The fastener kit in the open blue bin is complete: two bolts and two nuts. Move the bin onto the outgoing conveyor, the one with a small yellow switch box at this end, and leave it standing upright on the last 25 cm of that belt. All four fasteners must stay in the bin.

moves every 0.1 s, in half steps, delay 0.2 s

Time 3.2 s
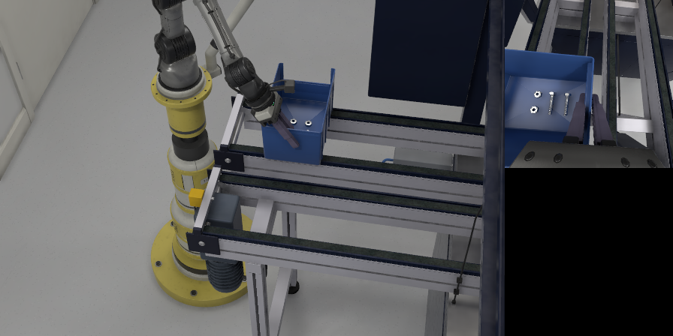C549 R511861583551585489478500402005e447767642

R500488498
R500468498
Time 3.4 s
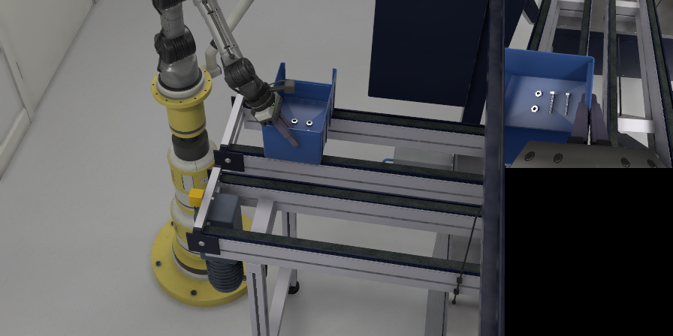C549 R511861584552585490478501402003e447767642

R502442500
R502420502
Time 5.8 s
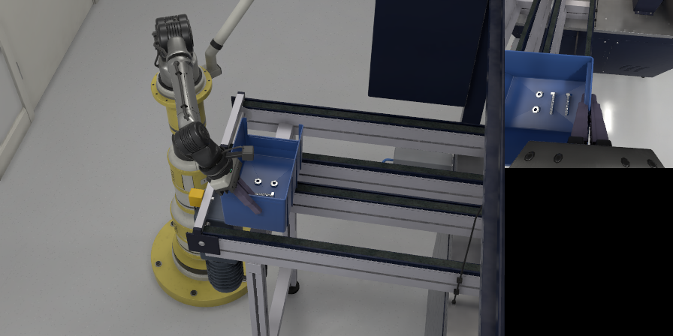C549 R487851522551585490479502402003e443789601

R498530498
R500520502
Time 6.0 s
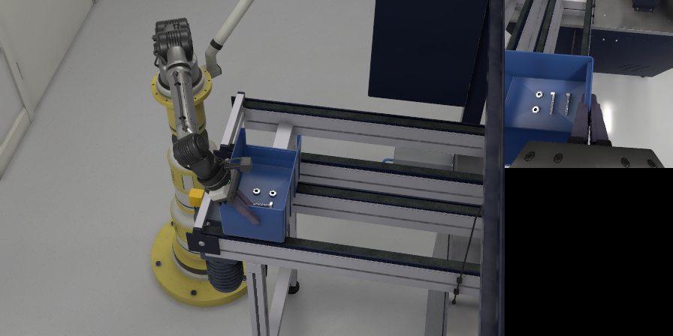C549 R486856520552585490479502402003e442793598

R500512502
R500506502
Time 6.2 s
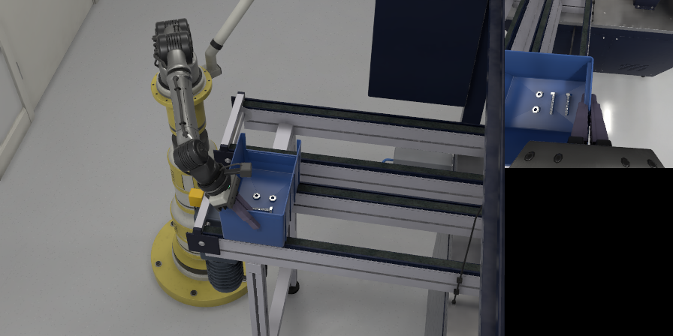C549 R486859520552585490479502402003e442794597

hold
hold
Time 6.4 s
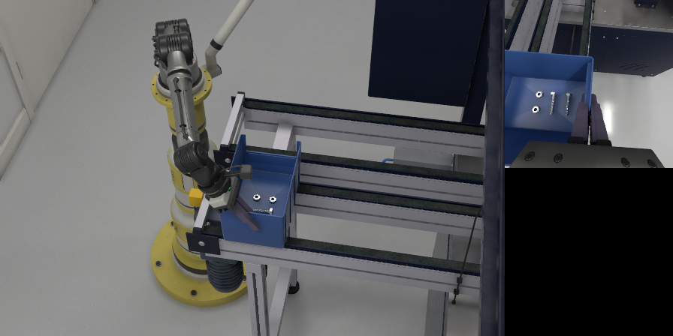C549 R486860520552585491479502402003e442794596

R500500502498500500533
hold
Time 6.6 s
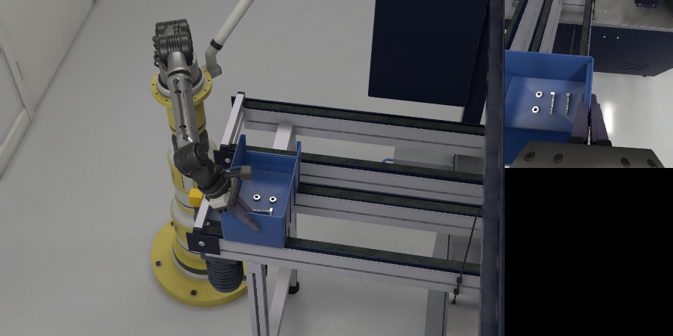C549 R486861520552585491479503402003e442795596

hold
hold
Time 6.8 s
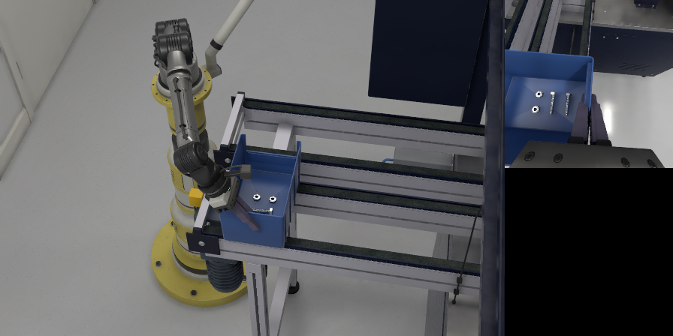C549 R486860520552585490479502402010e442794597

R500502500
hold
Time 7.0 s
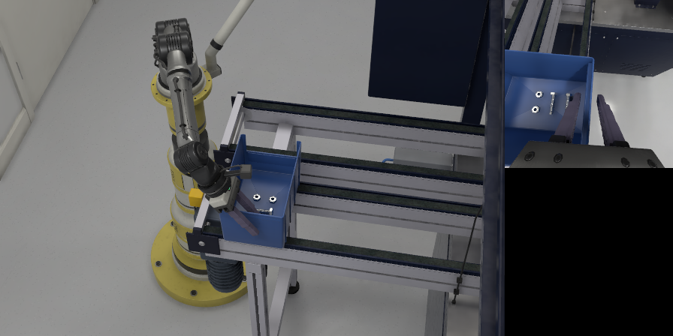C549 R486860520552585490479502402036e442794597

R500496500500500500540
R494472501500500500540
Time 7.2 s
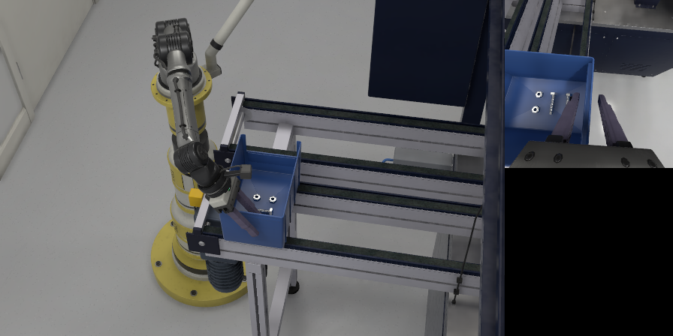C549 R486861520552585490479502402036e442794597

R488442503500500500530
R482418502
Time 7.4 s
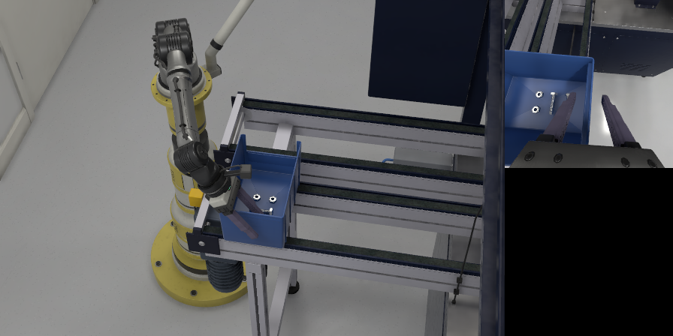C549 R486860520552585491479502402057e442794597

R479406504
R479412504
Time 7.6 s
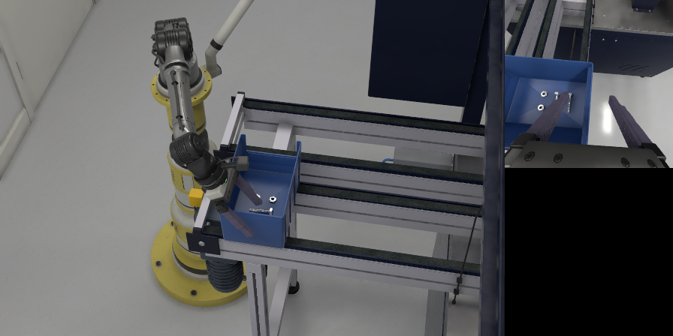C549 R485852520552585490479502402080e441792598

R484428502
R492460501
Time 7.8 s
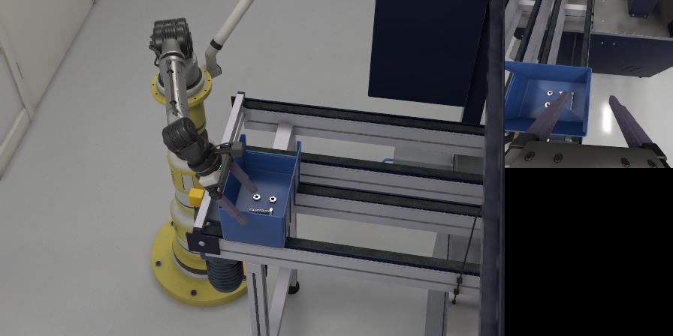C549 R482841521552585490479502402080e440790599

R498488502
hold
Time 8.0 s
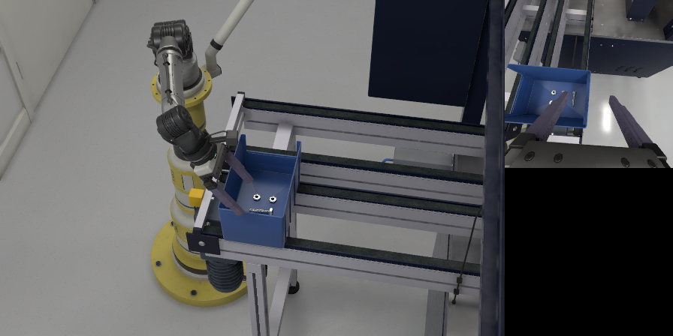C549 R481834521552585490479502402080e439790599

hold
hold
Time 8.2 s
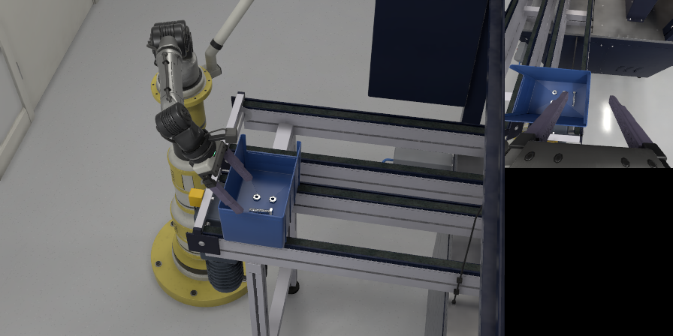C549 R480834521552585490479502402080e439790599

hold
hold
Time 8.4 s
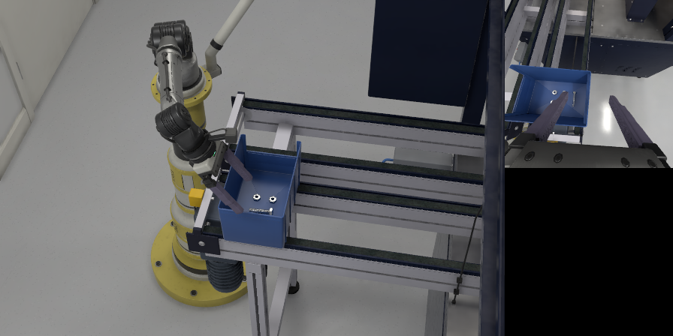C549 R480834521552585490479502402080e439790599

hold
hold
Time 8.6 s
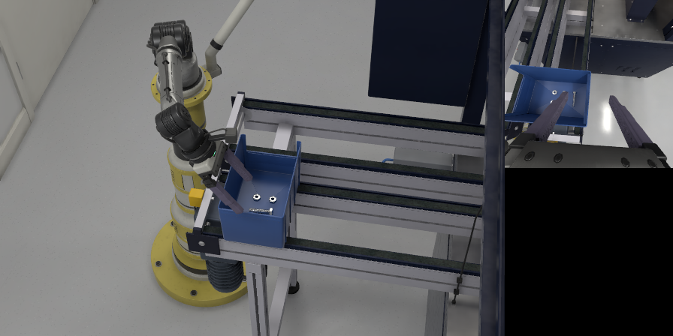C549 R480834521552585490479502402080e439790599

hold
hold
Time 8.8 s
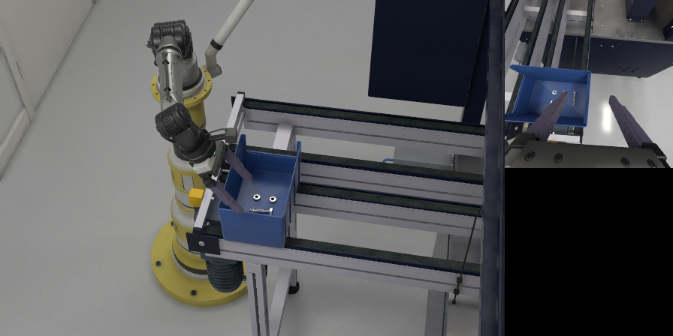C549 R480834521552585490479502402080e439790599

done
